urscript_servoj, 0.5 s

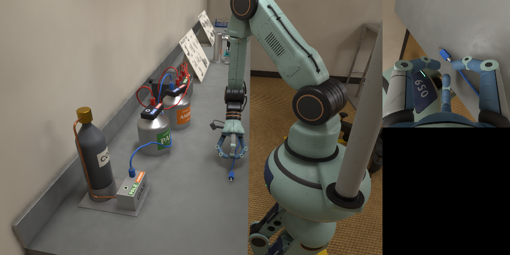R joints 37 40 136 49 44 -2, 232 -36 877, -6 66 -75, 7 -75 -66, 26, tips 0 -21 133, 18 10 133, -18 11 133. Torso joints 316. Base. Camera 228 778 1516, 16 -83 -53, -98 -20 1
servoj([0.6502, 0.6913, 2.3783, 0.8556, 0.7601, -0.0325])
rq_move(208)
set_thumb([0.000, -0.021, 0.133])
set_index([0.018, 0.010, 0.133])
set_middle([-0.018, 0.011, 0.133])
set_torso([0.316])
set_base([0.000, 0.000, 0.0000])

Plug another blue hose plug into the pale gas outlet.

servoj([0.6383, 0.7303, 2.3928, 0.9297, 0.7249, -0.0935])
rq_move(225)
set_thumb([0.000, -0.016, 0.130])
set_index([0.011, 0.006, 0.129])
set_middle([-0.011, 0.007, 0.129])
